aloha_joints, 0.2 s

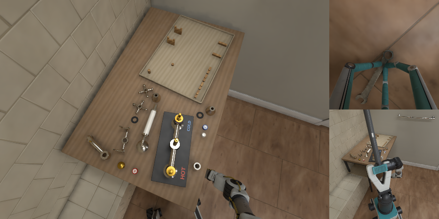R joints 47 24 -62 61 -149 51 64, 450 -123 13, 1 0 -100, -93 37 -1, 6, tips 0 -14 197, 4 6 198, -4 7 198. Torso joints 20. Base. Camera 502 -21 1444, 34 -11 -93, -30 -95 0
[0.816, 0.414, -1.087, 1.064, -2.606, 0.888, 1.108, 0.04, 0.000, -0.014, 0.197, 0.004, 0.006, 0.198, -0.004, 0.007, 0.198, 0.020, 0.000, 0.000, 0.000]

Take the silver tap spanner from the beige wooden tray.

[0.816, 0.418, -1.086, 1.073, -2.599, 0.895, 1.106, 0.05, 0.000, 0.001, 0.193, -0.014, -0.008, 0.189, 0.013, -0.008, 0.189, 0.019, 0.000, 0.000, 0.000]
